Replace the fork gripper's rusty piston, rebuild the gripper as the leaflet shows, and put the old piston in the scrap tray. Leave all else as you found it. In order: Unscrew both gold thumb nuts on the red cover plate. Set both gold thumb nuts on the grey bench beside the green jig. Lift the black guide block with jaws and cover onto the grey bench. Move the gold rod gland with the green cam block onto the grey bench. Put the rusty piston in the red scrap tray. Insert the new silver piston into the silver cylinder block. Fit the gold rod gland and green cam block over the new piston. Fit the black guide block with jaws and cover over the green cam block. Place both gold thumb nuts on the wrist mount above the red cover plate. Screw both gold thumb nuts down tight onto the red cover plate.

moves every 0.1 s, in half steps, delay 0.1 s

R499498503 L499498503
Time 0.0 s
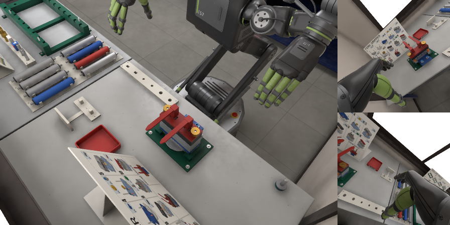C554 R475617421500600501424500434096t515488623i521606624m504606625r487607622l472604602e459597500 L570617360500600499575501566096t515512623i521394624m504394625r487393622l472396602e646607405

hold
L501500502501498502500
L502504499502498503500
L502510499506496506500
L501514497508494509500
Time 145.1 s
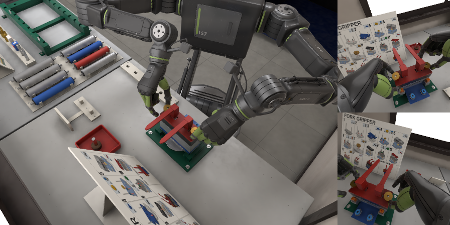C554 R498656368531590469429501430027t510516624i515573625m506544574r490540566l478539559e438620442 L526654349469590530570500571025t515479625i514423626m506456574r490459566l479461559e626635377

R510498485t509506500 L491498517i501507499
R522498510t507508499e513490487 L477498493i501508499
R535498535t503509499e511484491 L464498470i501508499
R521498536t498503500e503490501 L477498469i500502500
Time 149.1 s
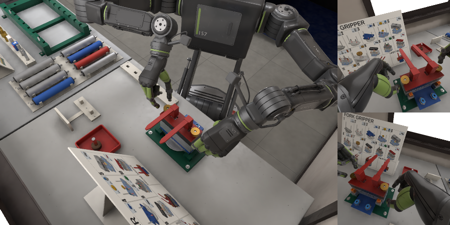C554 R498656376531590469428500430022t515521624i516572625m506544574r490540566l478539559e435620447 L527654340469590531570500571020t514477624i515427626m506456574r490459566l479461559e623636376

R499484510t500482500i500519500 L510486501t500518500i499484500
R498472520t500478500i500522500 L523472503t500523500i500478500
R497458530 L534458506
R494452534 L541450506
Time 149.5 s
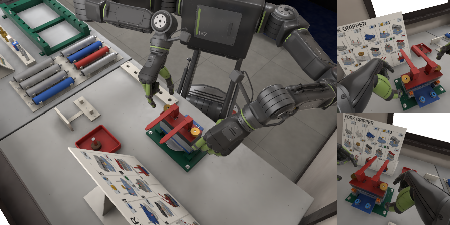C554 R497652379531590469428500430051t515502625i515593625m506544574r490540566l478539559e434617450 L530650341469590531570500571050t515497625i515408626m506456574r490459566l479461559e626634377

R495450535t500498500 L542448505e520474507
R496454533e496472521 L537452504i500499500e519474509
R497458527 L533460504
R497464523 L528464504
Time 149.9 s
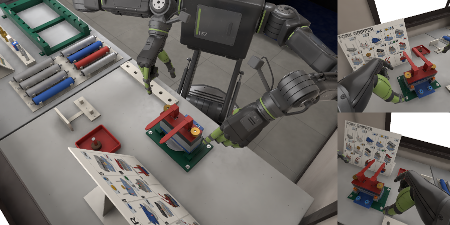C554 R496642386531590468428500430057t515498624i516596625m506544574r490540566l478539559e433612454 L538640341469590531570500571058t515503624i515404625m506456574r490459566l479461559e631629379

R497474518 L523474503
R497480515 L515478503
R499488510 L508488502
hold
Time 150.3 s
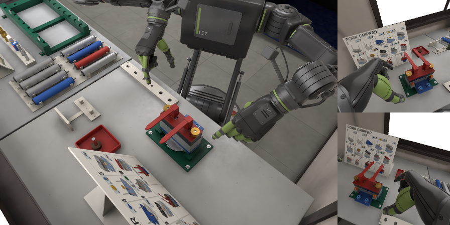C554 R496637389531590469428500430057t515498624i516596625m506544574r490540566l478539559e432610457 L543635342469590531570500571058t515503624i515404626m506456574r490459566l479461559e632628379

hold
hold
hold
hold
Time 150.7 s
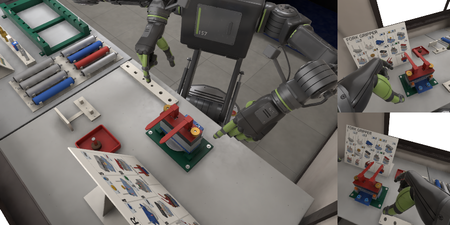C554 R496637389531590469428500430057t515498624i516596625m506544574r490540566l478539559e432610456 L543635342469590531570500571058t515503624i515404626m506456574r490459566l479461559e632628379

hold
hold
hold
hold
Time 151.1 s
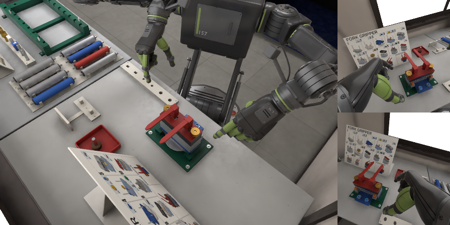C554 R496637389531590469428500430057t515498624i516596625m506544574r490540566l478539559e432610456 L543635342469590531570500571058t515503624i515404626m506456574r490459566l479461559e632628379

done
